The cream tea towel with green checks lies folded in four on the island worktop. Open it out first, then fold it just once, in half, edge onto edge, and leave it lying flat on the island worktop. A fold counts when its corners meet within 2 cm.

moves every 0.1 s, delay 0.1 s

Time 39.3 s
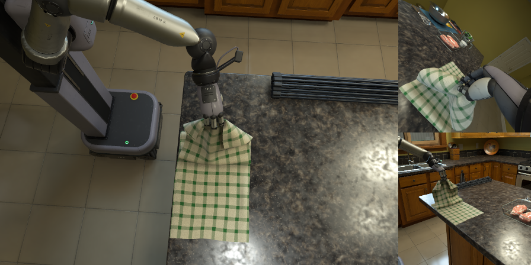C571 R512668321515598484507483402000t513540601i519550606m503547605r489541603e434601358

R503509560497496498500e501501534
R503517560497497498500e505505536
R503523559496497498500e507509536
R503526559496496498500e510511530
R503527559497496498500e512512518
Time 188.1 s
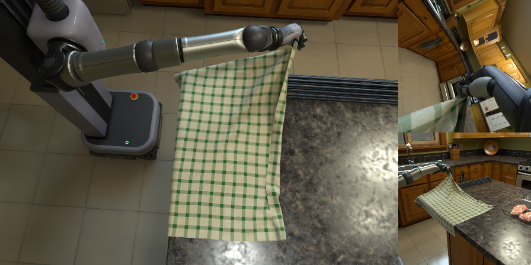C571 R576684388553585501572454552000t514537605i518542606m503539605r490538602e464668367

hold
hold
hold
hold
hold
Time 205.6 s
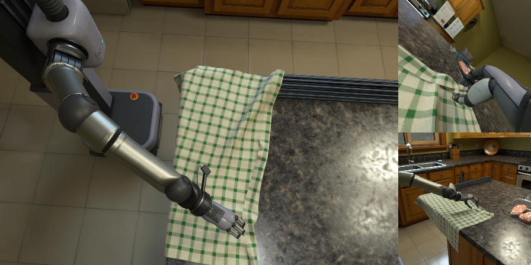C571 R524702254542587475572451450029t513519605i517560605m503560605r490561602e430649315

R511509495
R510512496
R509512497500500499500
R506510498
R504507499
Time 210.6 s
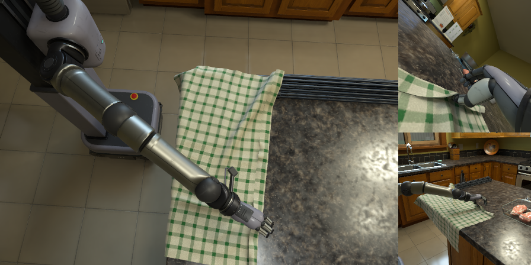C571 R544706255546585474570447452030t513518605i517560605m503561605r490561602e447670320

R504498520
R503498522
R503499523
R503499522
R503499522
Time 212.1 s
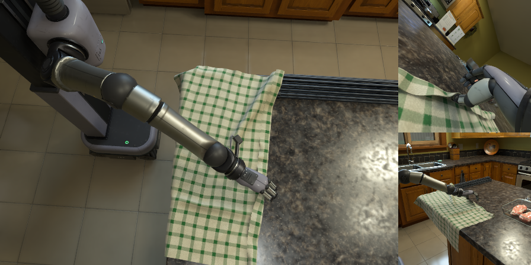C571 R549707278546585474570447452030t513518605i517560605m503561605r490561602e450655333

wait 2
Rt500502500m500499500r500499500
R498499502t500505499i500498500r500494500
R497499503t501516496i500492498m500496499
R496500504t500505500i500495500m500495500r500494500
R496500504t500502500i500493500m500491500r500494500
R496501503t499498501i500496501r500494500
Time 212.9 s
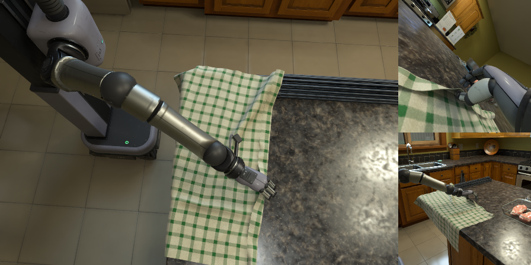C571 R548707279546585474570447452015t513528603i517555604m503557605r490555602e450654333

R496501503t500501500r500494500
R496501503i500496500m500495500r500494500
Rt500502500i500495500m500495500r500494500
R497499502t500503501m500495500r500494499
Ri500495500m500495500r500494499
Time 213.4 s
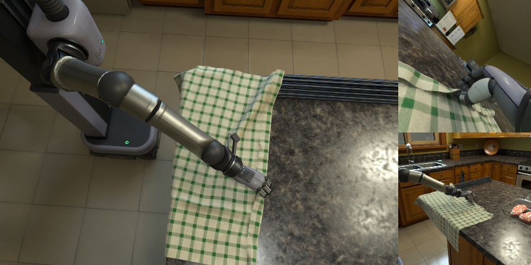C571 R547708280546585474570447452009t513527604i517549605m503548605r490546603e449653333

Rt500503500i500495500m500495500r500494500
Rt500505500i500495500m500495500
Rt500506500i500495499m500495500r500497500
Ri500494499m500495500
Rt500507499
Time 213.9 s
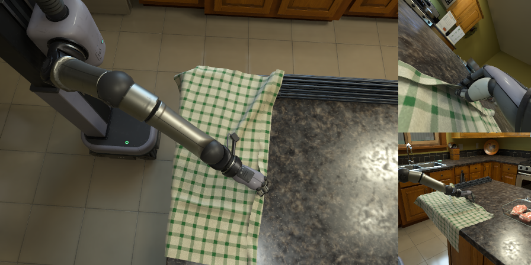C571 R546708280546585474570447452000t513531605i518543606m503542606r490539603e449652333

Rt500509498i500496499m501497499
Rt502525489i498487494m501492495
Rt505539478i497479488m502488492
Rt506544471i495474485m502486491
Ri493477487
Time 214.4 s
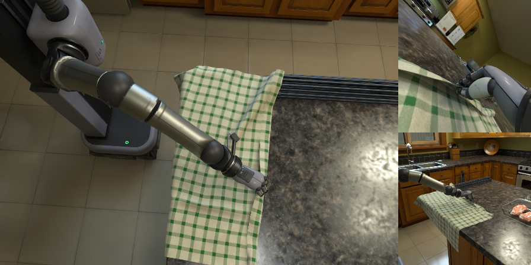C571 R546708280546585474570447452000t513534605i521541605m502538605r490538602e449652333

Ri495476486
Ri496476485
hold
Ri496476485
Rt508538474
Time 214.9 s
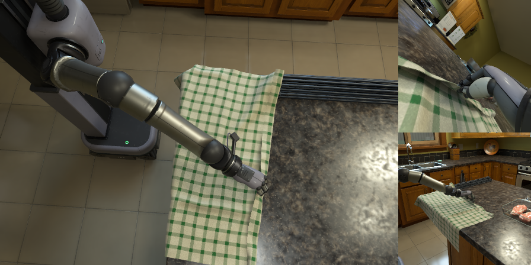C571 R547708280546585473570447452000t511538604i518540605m503540606r490538602e449652333

hold
hold
R501497501
R502495501
R503491501
R505487501
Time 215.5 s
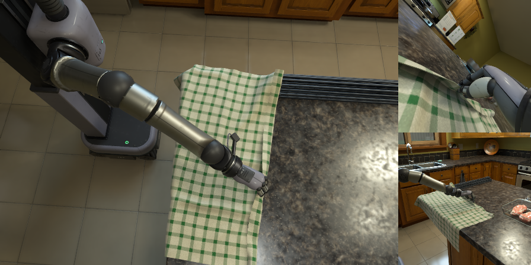C571 R547707280546585474570447452000t511539604i518541605m503540606r490538602e449652333

R507484501
R509483501
R511485500499499499500
R513489500498498498500
R516493499497497497500
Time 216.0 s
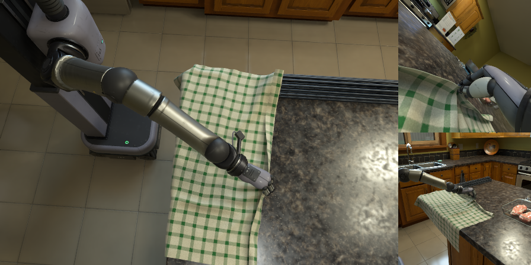C571 R550702280546585474570447452000t511539604i518541605m503540606r490538602e451653336

R519496498496497495500
R520500498496496494500
R519504499495497493500
R518507498495497491500
R517509499494498489500
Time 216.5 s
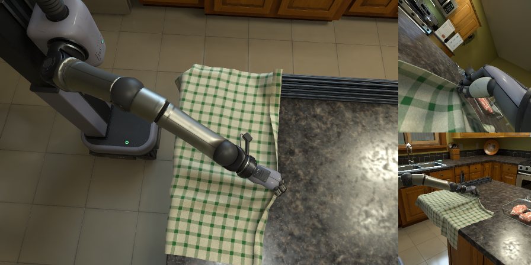C571 R558701279552580472569441458000t511539604i518541605m503540606r490538602e454663333

R516510498493499489500
R514509498493499489500
R511507499495499491500
R507505499496500493500
R503503499
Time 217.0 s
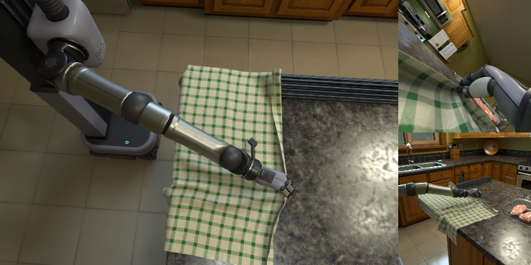C571 R565705278564570467560428466000t511539604i518540605m503540606r490538602e456679331

R501501501
hold
hold
hold
hold
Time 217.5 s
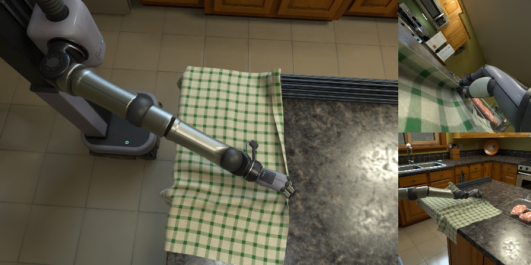C571 R566706278566567465558426467000t511539604i518540605m503540606r490538602e457685332

hold
hold
hold
hold
hold
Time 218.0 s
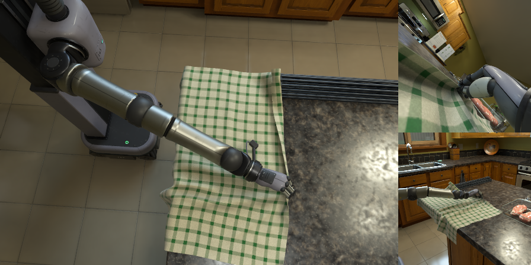C571 R567706278566567465558426467000t511539604i518540605m503540606r490538602e457685332

hold
R499497501t507532480i497481489m502489493r499503500
R499495501t504511494i499498498m500506500r499510501
R499493501t502486501i501517502m499518500r499518501
R499492501t502477501i500520501m500522501r500519501
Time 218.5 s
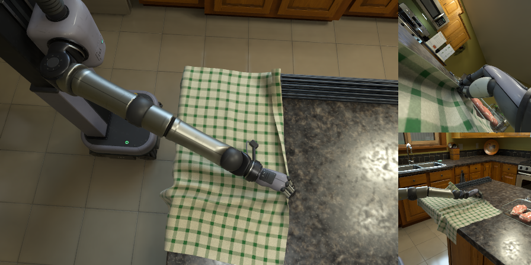C571 R567706278566567465558426467000t511539604i518541605m502541606r489541602e457684332

Rt503472501i499523499m502515498r501512500
Rt501482500i499513499m502510499r501509499
Rt500494500i499505499m501503499r501505499
Rt500501500i500499500r500504499
hold
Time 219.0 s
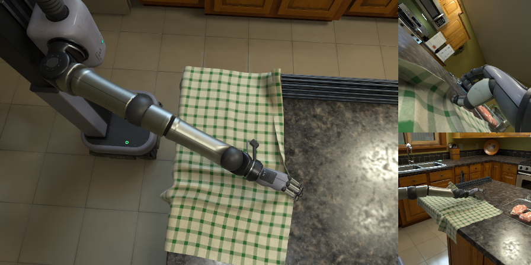C571 R567704278566567465558425467037t513514604i518564605m504563605r490561602e457683331

hold
hold
hold
R499498505501499501500t500502500r500499500
R499498509t500506499i500498500m500498500
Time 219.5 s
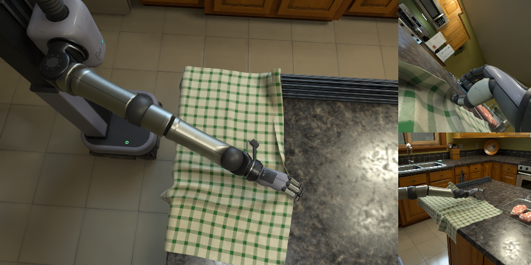C571 R567704278566567465558425467034t513516604i518563605m504563605r489563602e457683332

R500498515502499503500t500501500i500501500m500499500
R500498519502499504500i500499500
R500498522503498505500
R499498523503498505500
R499499524503498505500
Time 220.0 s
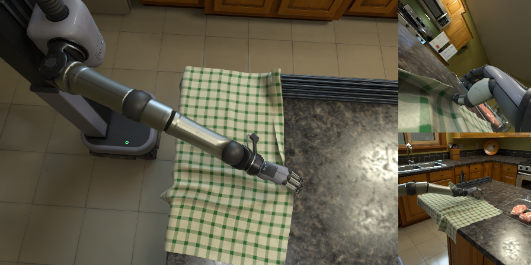C571 R567704283564570468561429466031t513518604i518562605m504562605r489562602e457675333

R500499524503498505500
R500499525503498505500
R500500525503497506500
R500500525503497506500
R501500526503497506500
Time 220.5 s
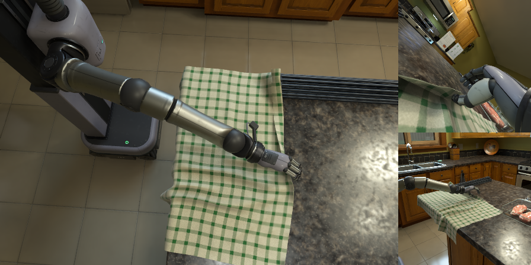C571 R567705293559576474568435465031t513518604i518561605m504562605r489562602e457667337

R501501526502497506500
R501500527502497505500
R500500526502497505500
R500500526502497504500
R500500526502498503500
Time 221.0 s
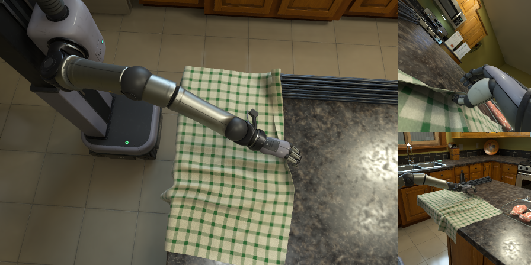C571 R568706304554582479574442466031t513518604i518561605m504562605r489562602e459663344

R501499527501498503500
R501500527501498503500
R501499527501498502500
R501499526501498502500
R500499526
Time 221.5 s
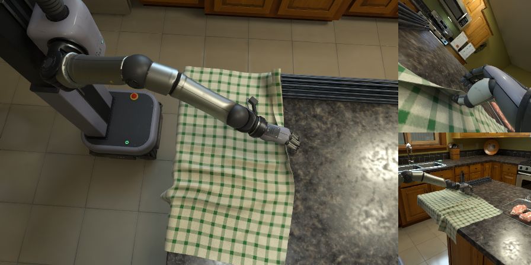C571 R568706315551584482578446467031t513518604i518561605m504562605r489562602e459660350

R500500526500498502500
R500500527501498502500
R501499527501497502500
R501499526
R501499522500498501500
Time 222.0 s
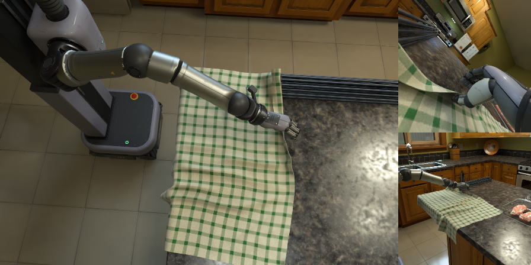C571 R569707325549586485580449469031t513518604i518561605m504562605r489562602e460658357

R500499518500499501500
hold
R499499506
hold
hold
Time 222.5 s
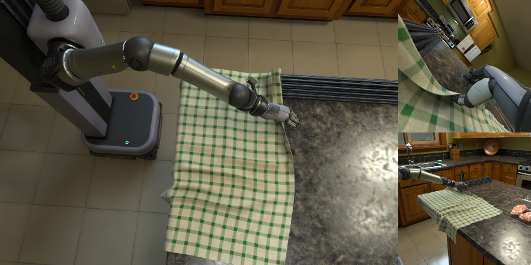C571 R569707332548586486581450470031t513518604i518561605m504562605r489562602e460658362

R498499502t500501500i500499500m500498500r500499500
R497500502t500504500m500499500r500494500
R496500503t501517496i500491499m500495499
R495501502t500506500i500494500m500493500r500494500
R495501502t500508500i500489500m500489500r500495500
R495501502t500502500i500499500m500499500
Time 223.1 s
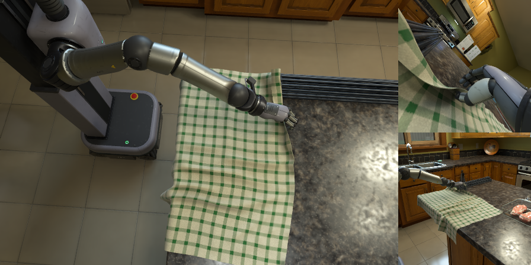C571 R568707332548586486581450470016t513528603i518555605m504557605r490556602e460656362

R496501502t502520492i499489496m500495497r500496500
R496500502t504534481i499481491m500490495r500494500
Rt505533480i499480491m500488495
Rt504526483r500497500
R499499501t504525484i498481491r500498500
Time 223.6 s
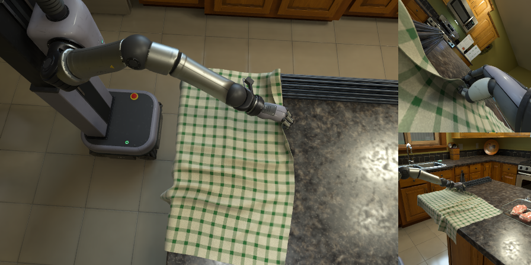C571 R567708333548586486581450470000t514539600i518549604m503548603r489549602e459655361

Rt504525483i498479491m501491497r500498500
Rt504525483i498479490
Rt504526483i498478490m501490497r500498500
Rt505527482i499478489m501490496r500498500
Rr500498500
Rt505528481i499477489m501490495r500498500
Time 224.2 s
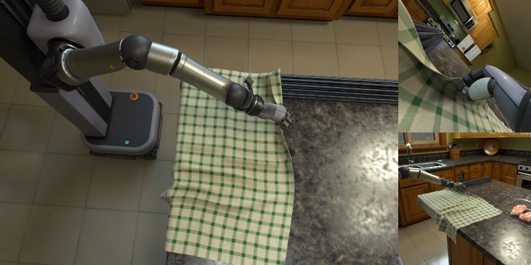C571 R567708333548587486581450470000t513541601i517549605m504547604r489545602e459655361

R499497501
R500495501m500489495
R502491501i498476488r500499500
R503487501
R504484501t504529480r500499500
R505482501m499489494r500499500
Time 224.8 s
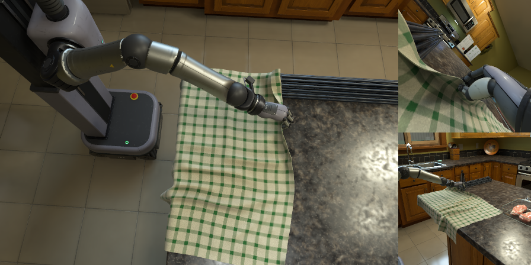C571 R568706333548587486581450470000t514540601i518549605m505547605r489544602e459655362

R507481501500499499500
R509482500500499498500
R512485499500498496500m501489494
R515489499499497494500r500499500
R518492499499496491500t505529479i499475487
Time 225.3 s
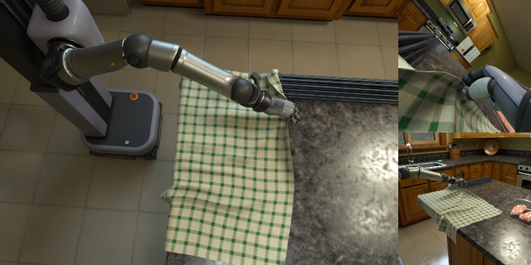C571 R571699332550586487581449471000t513541601i517549605m503546604r489543602e460657363

R519495499499495490500
R518498499499495488500
R517501499498495487500
R517503499498496486500
R516503498498497486500
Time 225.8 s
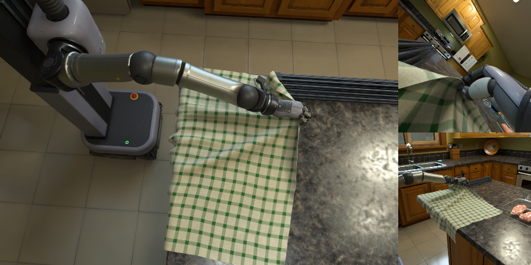C571 R579698332562578489575438477000t514541601i517549605m505546604r489542602e462666355

R513502498498498488500
R509501498498498491500
R504500498499499494500
hold
hold
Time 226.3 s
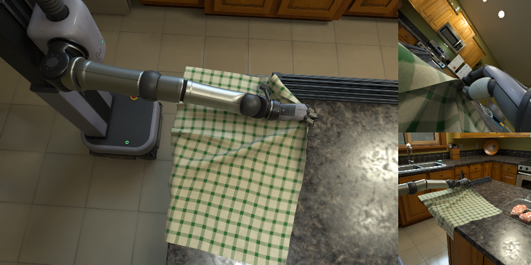C571 R585699331573567490565427481000t514541601i517549605m505546604r489542602e464683351

hold
hold
hold
hold
hold
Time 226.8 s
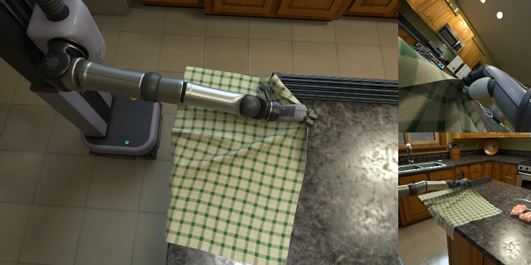C571 R585699331574567490564426481000t514541601i517549605m505546604r489542602e464685351

hold
hold
hold
hold
hold
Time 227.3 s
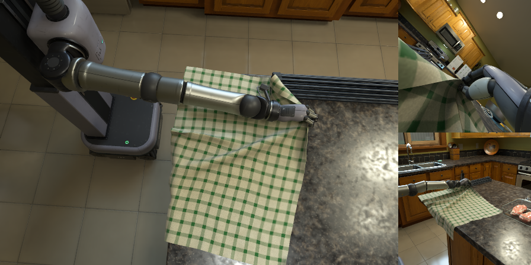C571 R585699331574567490564426481000t514541601i517549605m505546604r489542602e464685351

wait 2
R499497501t504527482i499477489m499490495r500501500
R499495501t502512493i499488495m499499498r500508501
R499494501t500488502i500505499m498510500r500513501e500500500
R499494500t499476503i500513500m499515501r500516500e500501500
R499495501t499473503i501515500m499515501r500511499e500501500
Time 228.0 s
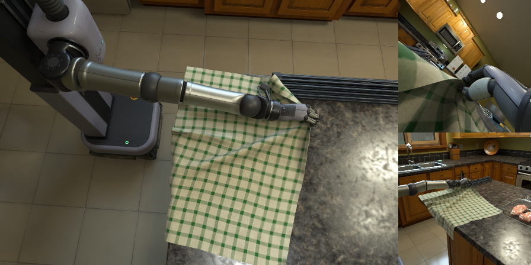C571 R585698331574567490564426481001t513537602i517550605m504551604r489551603e464685351

Rt499480502m500510501r500509499e500501500
Rt500492500i500504500m500503500r500506500
Rt500499500
Rr500502500
Ri500499500
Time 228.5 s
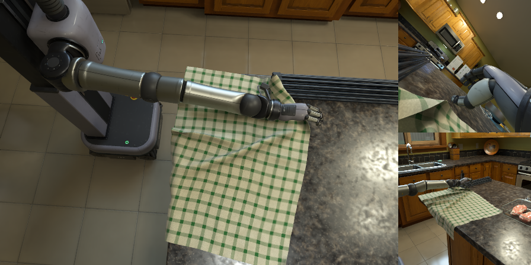C571 R585697331574567490564426481035t513515604i517563605m503563605r489562602e464685351

Rt500501500
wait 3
R497496497e500487497
R496492498e497474491
R492483499e493457485
R487477502e490449483
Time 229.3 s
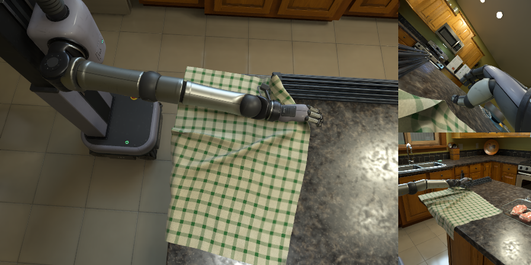C571 R585696330574567490564426481034t513516604i518563605m503563605r489563602e464682350

R482472504e485446482
R477471507500500502500
R471472516500500507500
R465476524500500514500
R460480532500501519500
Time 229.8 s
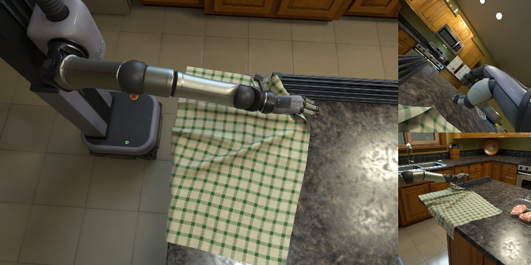C571 R577686333571569490567428481034t513516604i518563605m503563605r489563602e458659345

R457484536500502521500
R458490539501501519500
R461496543502500517500
R466504545503499515500
R471508545503499513500
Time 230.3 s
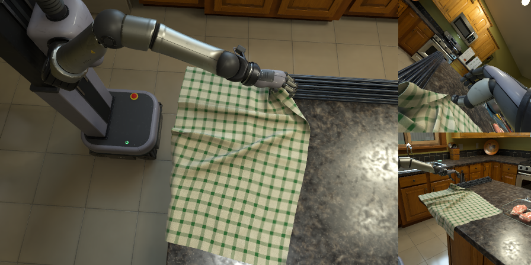C571 R560682349551586492583448481034t513516604i518562605m503563605r489563602e448638365

R478509538502499510500
R484507529501499507500
R490504517
hold
hold
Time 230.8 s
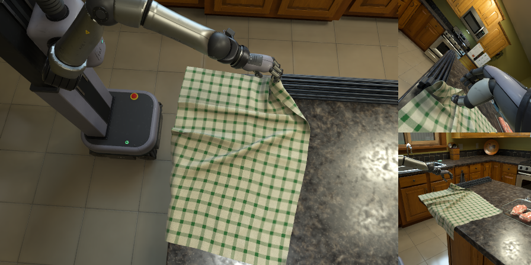C571 R552685362541591494589459481034t513516604i518562605m503563605r489563602e443635380

R499499501500500501500
hold
hold
hold
R501500502501497501500t500497500i500503500m500503500r500503500
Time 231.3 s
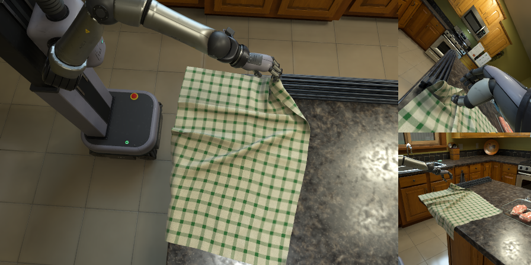C571 R552685362540591494589460481034t513516604i518562605m503563605r489563602e442635381

R502501502501495501500
R504501502501490502500
R505501503501486503500
R507501503501483504500
R508502504501481505500
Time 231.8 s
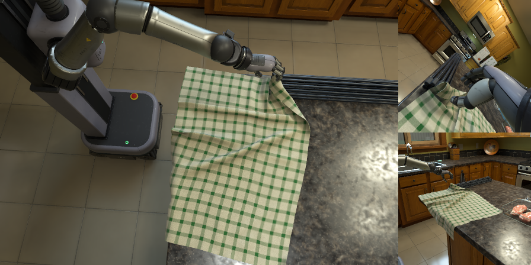C571 R553686363538593500592462491039t513513604i518565605m503565605r489566602e444634374

R509501504501480505500
R509501504501480505500
R509501503501480505500
R508503503501480505500
R508505503501484504500
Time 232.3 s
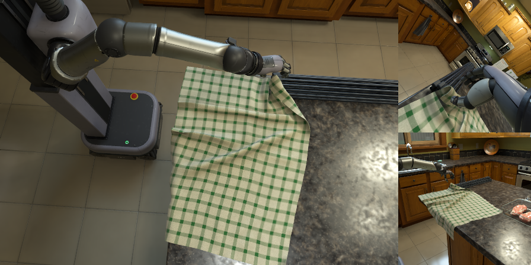C571 R557687365529595511594470517040t513513604i518565605m503566605r489566602e449639361

R507509503501488503500
R506513502
R505516503
R505517502
R505516502
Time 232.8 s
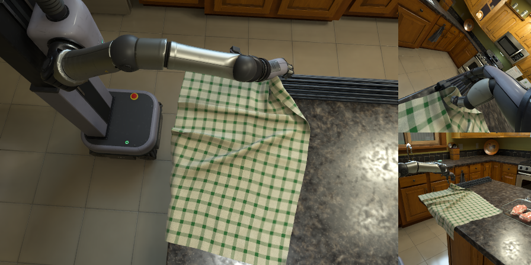C571 R560692366523596515592473530040t513513604i518565605m503566605r489566602e455649356

R504513502
R502509502
hold
R500501501
hold
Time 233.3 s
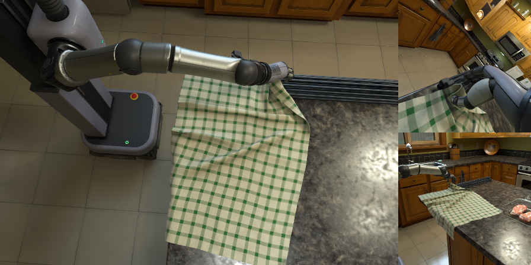C571 R561697366524596515592473530040t513513604i518565605m503566605r489566602e457652356

hold
hold
R498500501t500505500i500496500m500496500r500496500
Rt500510500i500491500m500491500r500491500
R498500501t500506500i500497500m500499500r500494500
Rt501516497i500492499m500496499r500495500
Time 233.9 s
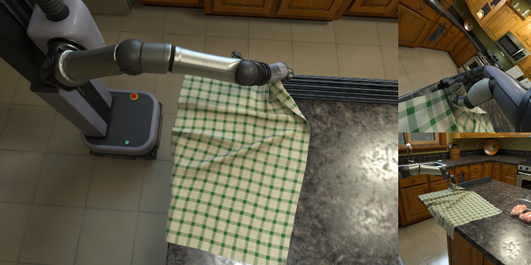C571 R561697366524596515592473530033t513517604i518562605m503562605r489562602e457652356

R498499501t500504500i500495500m500495500r500495500
R497499500t500505500i500492500m500489500r500495500
Rt499499501i500496500m500496500r500495500
Rt500501501i500495500m500495500r500495500
R499499501t500502500i500495500m500495500r500495500
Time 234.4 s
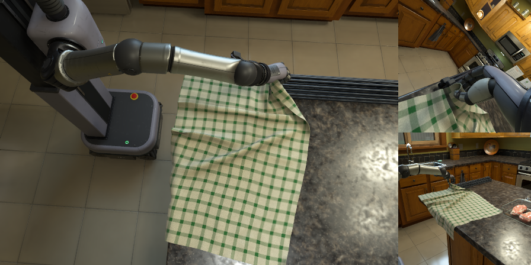C571 R561698366524596515592473529014t513526604i518553605m503553605r489554602e457651355

Rt500503500m500495500r500495500
Rt500504500i500495500m500495500r500495500
Rt500504500i500494500m500495500r500495500
Rt500505500i500494500m500495500r500495500
Rt500505500i500494499m500494500r500495500
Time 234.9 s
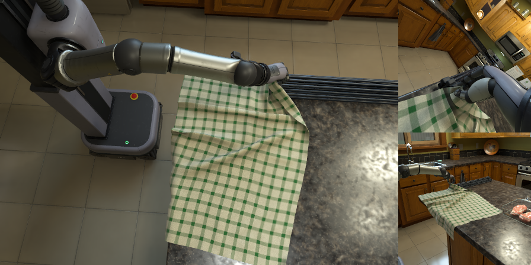C571 R561698366524596515592473529005t513529605i518547606m503548606r489547602e457651355

Rt500505500i500493499m500494500r500494500
Rt500506499i500494498m500494499r500494500
Rt500507499m500494499
Rt501521492i498489495m501493496
Rt504536481i497481490m502489493
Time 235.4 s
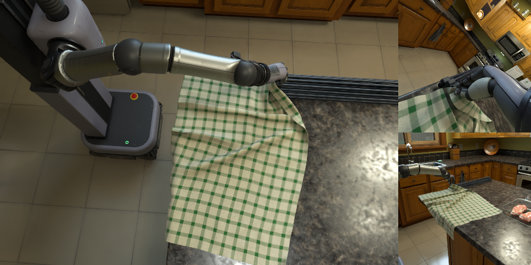C571 R561698366524596515592473530000t513530606i518542605m503542606r489539603e457651355

Rt507546471i497474485m502485491
Rt507545471
Rm502487492
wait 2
R500496501
R500493501
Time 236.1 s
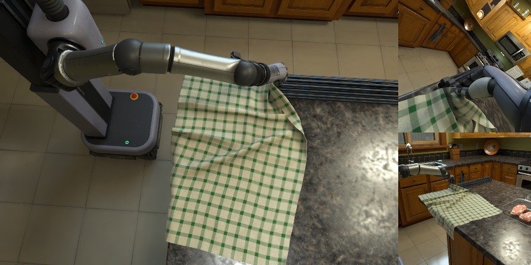C571 R561698366524596515592473530000t513533605i518543606m503539605r489538602e457651355

R501488501
R502484501
R504480501
R506478502501501499500
R510478502501503496500
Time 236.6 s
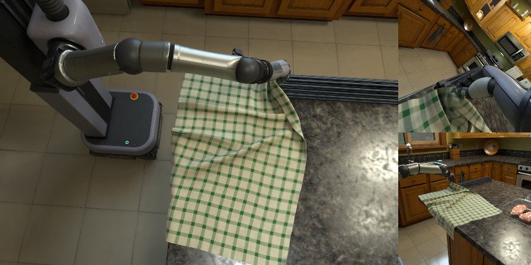C571 R562693366524596515592473530000t513533605i518543606m503539605r489538602e457652356

R513478503502505493500
R517479504502507490500
R519481504503507489500
R519486504502507489500
R519492505501507488500
